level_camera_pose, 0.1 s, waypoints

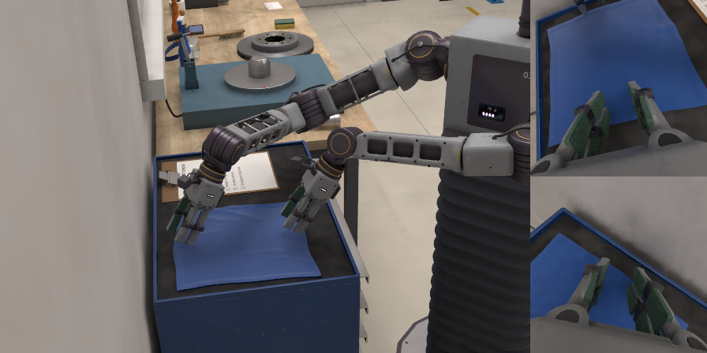R -245 937 1379, -49 83 -26, -45 1 89, 40. L 21 937 1414, -55 83 -5, -10 0 100, 40. Camera 993, -3 50 87, 100 5 0
R439734595451583474455501589040 L505734604445583495490500600040

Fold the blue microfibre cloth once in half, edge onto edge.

R438736594450582473455501589040 L504736604444583495490500599040
